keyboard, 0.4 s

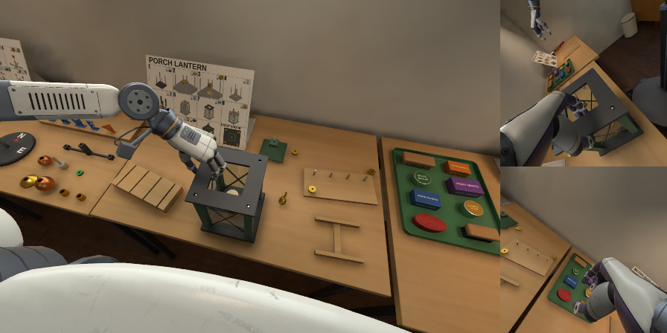R 482 348 187, 0 100 0, 26 0 97, 22, tips 15 21 124, 15 73 125, 6 43 74, -10 40 66, -21 40 59. L -116 470 311, 3 100 0, -97 3 23, 36, tips 15 -20 124, 24 -71 126, 7 -72 125, -10 -43 56, -22 -42 51. Base. Head 14 55. Camera 1455, 0 82 57, 100 0 0

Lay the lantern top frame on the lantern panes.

R> x1 L> f10 x15
